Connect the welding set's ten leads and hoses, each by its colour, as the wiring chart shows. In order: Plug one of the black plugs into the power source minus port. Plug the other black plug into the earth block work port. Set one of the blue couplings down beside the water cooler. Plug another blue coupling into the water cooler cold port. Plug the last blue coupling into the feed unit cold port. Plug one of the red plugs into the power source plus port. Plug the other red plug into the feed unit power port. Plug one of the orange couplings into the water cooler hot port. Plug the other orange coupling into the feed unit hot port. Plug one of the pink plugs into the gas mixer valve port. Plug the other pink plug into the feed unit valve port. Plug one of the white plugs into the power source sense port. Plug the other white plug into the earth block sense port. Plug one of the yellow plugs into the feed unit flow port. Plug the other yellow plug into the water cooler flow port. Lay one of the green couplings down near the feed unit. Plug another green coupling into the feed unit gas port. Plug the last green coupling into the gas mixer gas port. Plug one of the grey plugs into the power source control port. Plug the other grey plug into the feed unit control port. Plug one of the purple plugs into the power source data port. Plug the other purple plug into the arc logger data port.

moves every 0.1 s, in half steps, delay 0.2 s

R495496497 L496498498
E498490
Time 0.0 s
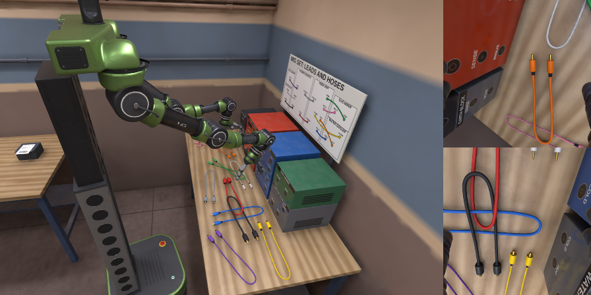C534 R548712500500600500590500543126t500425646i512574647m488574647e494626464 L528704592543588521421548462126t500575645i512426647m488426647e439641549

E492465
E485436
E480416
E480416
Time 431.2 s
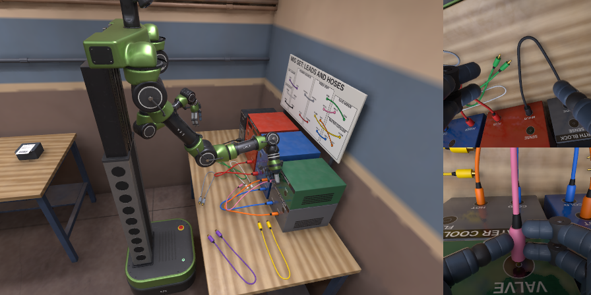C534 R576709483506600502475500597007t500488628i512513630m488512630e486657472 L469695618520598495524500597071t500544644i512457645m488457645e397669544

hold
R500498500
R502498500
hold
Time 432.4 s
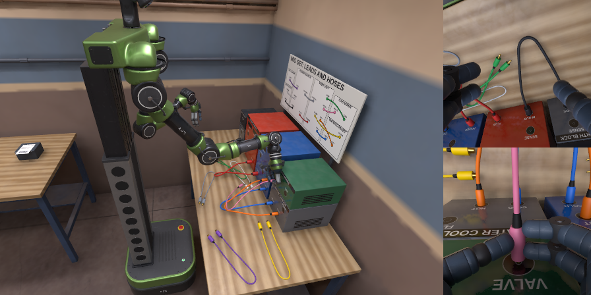C534 R577709484503600501475500597006t500489628i512513630m488512631e489655473 L469695618520598495524500597071t500544644i512457645m488457645e397669544

R508498500
R508498502
R500500500
hold
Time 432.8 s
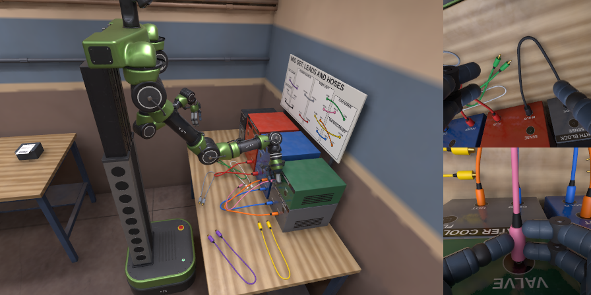C534 R577709483503600501475500597006t500489628i512513630m488512631e489654473 L468695618520598495524500597071t500544644i512457645m488457645e397669544

hold
hold
hold
hold
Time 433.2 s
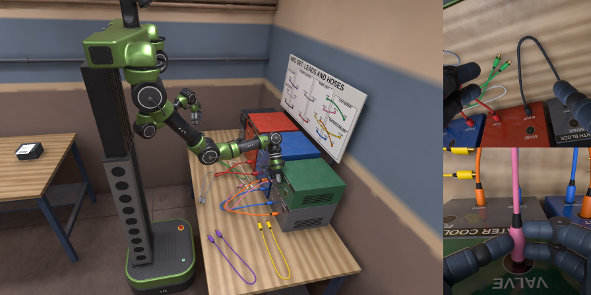C534 R577709484503600501475500597006t500489628i512513630m488512631e489655473 L469695618520598495524500597071t500544644i512457645m488457645e397669544

R498498498t500505497i500494497m500495498
R496498498t500502499i500498499m500498499
R494500500502504496500t500499500i500501500m500501500
R494504500502506492500t500498500i500502500m500502500
R494506500503510486500t500497500i500504500m500503500
R494506500503510486500t500496500i500505500m500504500
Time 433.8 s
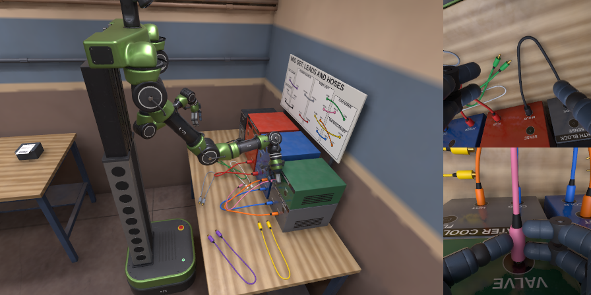C534 R577709484505600502476500597009t500487629i512514630m488513631e488656472 L469695618520598495524500597071t500544644i512457645m488457645e397669544

Rt500494500i500505500m500505499
R496500500502504494500t500493500i500502500
Rt500496501m500502500
hold
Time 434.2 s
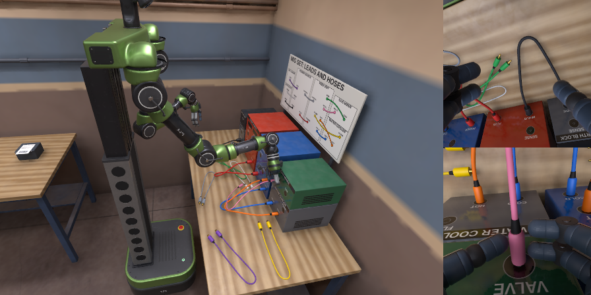C534 R576710484511599503480500598019t500482629i512519630m488518630e485658472 L469695618520598495524500597071t500544644i512457645m488457645e397669544

R498500498
Rt500504500i500496500m500496500
Rt500505500i500495500m500495500
Rt500505500m500495500
Rt500505500i500495500m500495500
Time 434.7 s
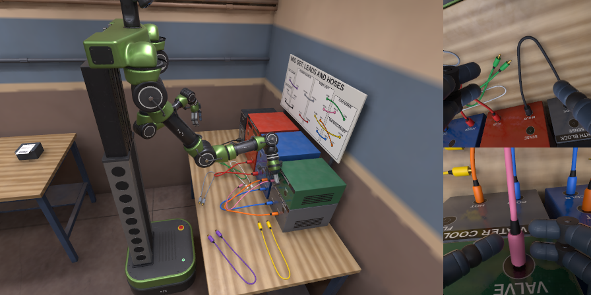C534 R576710484512599503481500598019t500481630i512517630m488517631e484658472 L469695618520598495524500597071t500544644i512457645m488457645e397669544

Rt500505500i500495500m500495500
Rt500501500m500500499
Rt500503498i500499499m500497498
Rt500510493i500494496m500492495
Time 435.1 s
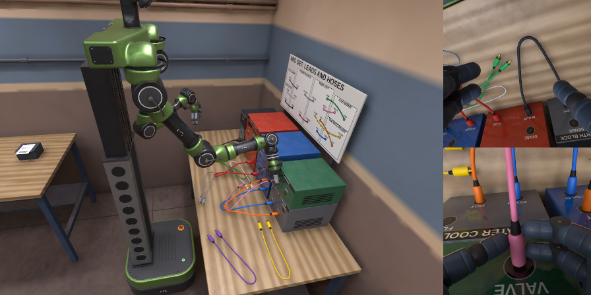C534 R576710484512599503481500598010t500486630i512512631m488513631e484658472 L469695618520598495524500597071t500544644i512457645m488457645e397669544

Rt500515489i500490494m500488494
Rt500512492i500492495m500490495
Rt500510494i500492496
hold
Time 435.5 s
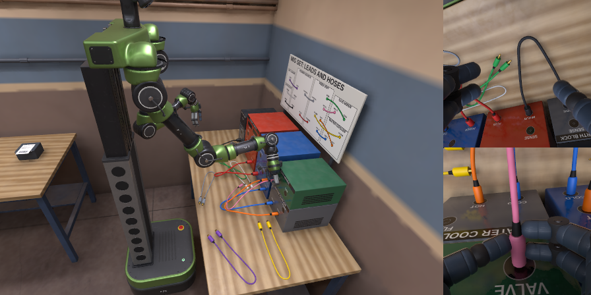C534 R576710484512599503480500598007t500488628i512511630m488513630e484658472 L469695618520598495524500597071t500544644i512457645m488457645e397669544

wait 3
R500498500
R502498500
R502498500500498500500
R504496500t500511494i500491495m500489494
Rt500512493i500489494m500488493
R506498500t500514491i500488493m500486492
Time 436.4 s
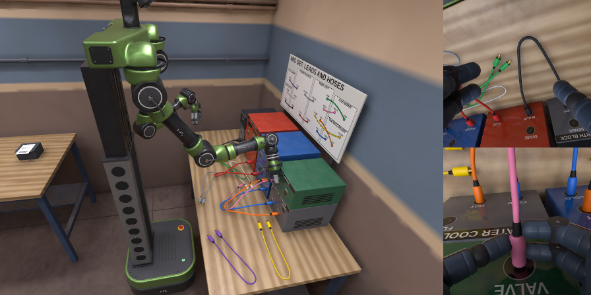C534 R576710484511599503480500598007t500488628i512511630m488512630e485658472 L468695618520598495524500597071t500544644i512457645m488457645e397669544

R508498500500500500500
hold
R510496501
R512496501500500500500
hold
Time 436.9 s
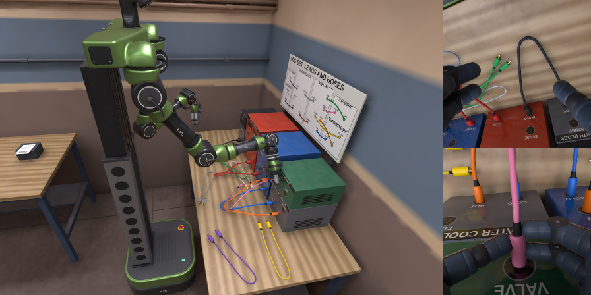C534 R576710484511599503480500598006t500488627i512511630m488512630e485657472 L468695618520598495524500597071t500544644i512457645m488457645e397669544

R512496501
R514496503
hold
R516496503
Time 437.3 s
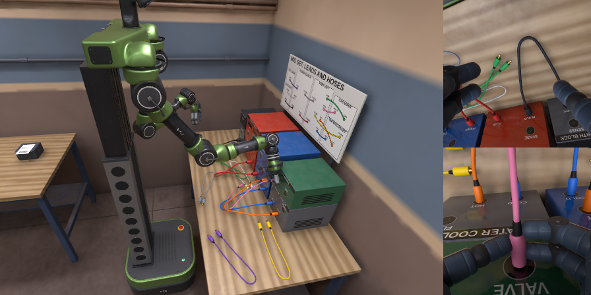C534 R577710484511599502480500598006t500488627i512511630m488512630e486657472 L468695618520598495524500597071t500544644i512457645m488457645e397669544

hold
Rt500513493i500487493
R512496501
hold
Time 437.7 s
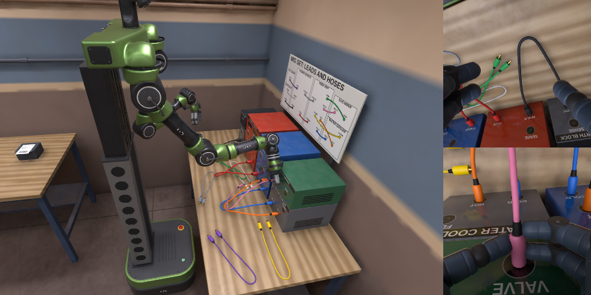C534 R577710484511599502480500598006t500488627i512511630m488512630e487656472 L468695618520598495524500597071t500544644i512457645m488457645e397669544

hold
R508496502
R506496502
R504496500
R502496500
R500496500
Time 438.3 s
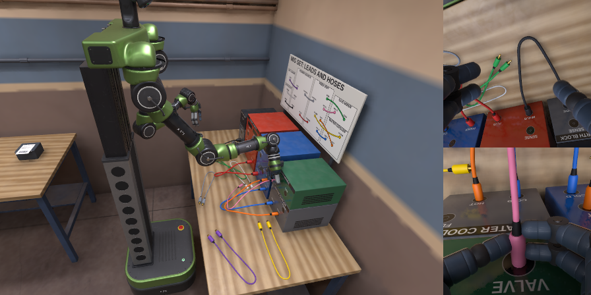C534 R578710484511599502480500598006t500488628i512511630m488512630e487656472 L468695618520598495524500597071t500544644i512457645m488457645e397669544

R498496500
R496496500
hold
hold
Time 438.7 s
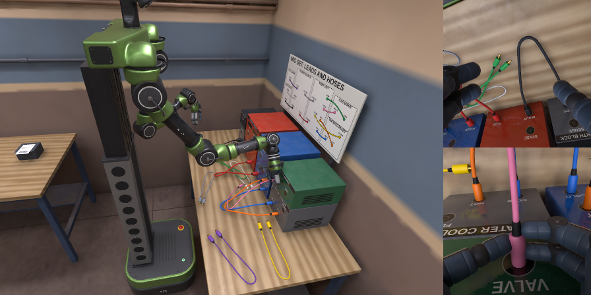C534 R578710484511599503480500598006t500488628i512511630m488512630e486657472 L469695618520598495524500597071t500544644i512457645m488457645e397669544

Rt500510495i500490494m500489494
Rt500509496i500491494m500490495
R496498498
R496498498
hold
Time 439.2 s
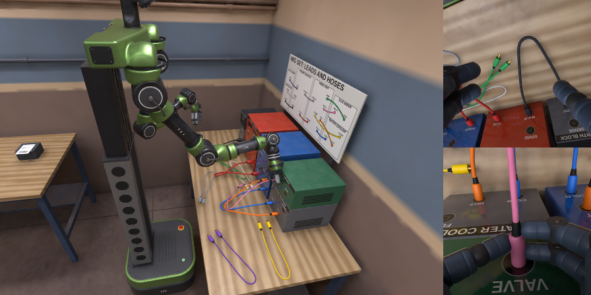C534 R577710484511599503480500598007t500487629i512511630m488512630e486657472 L469695618520598495524500597071t500544644i512457645m488457645e397669544

Rt500510495m500490494
Rt500512493i500489493m500488493
Rt500513492i500488492m500487492
Rt500514491
Rt500511494i500491494m500490494
Rt500504498i500497498m500496498
Rt500499500i500501500m500501500
Rt500498500i500502500m500502500
Rt500496500i500503500m500503500
Rt500496500i500504500m500504500
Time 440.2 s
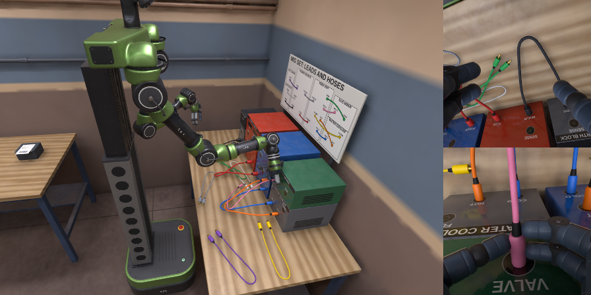C534 R577710484511599503480500598010t500486629i512512630m488514631e486657472 L469695618520598495524500597071t500544644i512457645m488457645e397669544

Rt500495500i500505500m500505500
Rm500503500
Rt500498501
Ri500502501
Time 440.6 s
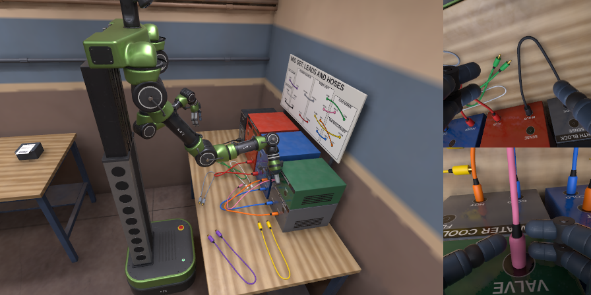C534 R577710484511599503480500598019t500481629i512517630m488518631e486657472 L469695618520598495524500597071t500544644i512457645m488457645e397669544

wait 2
R496490498m500501500
R490480499500500498500t500499500i500502500m500502500
R480462503500498496500
R469452514500496496500t500497500i500503500m500503500
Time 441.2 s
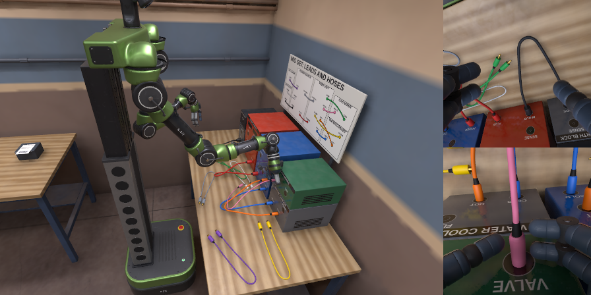C534 R577709484511599503480500598022t500480630i512519631m488519631e485657472 L469695618520598495524500597071t500544644i512457645m488457645e397669544

R456454537500488496500m500502500
R443466559500482498500t500497500i500502500m500503500
R436482578500478498500
R435494586500476500500t500498500i500502500m500502500
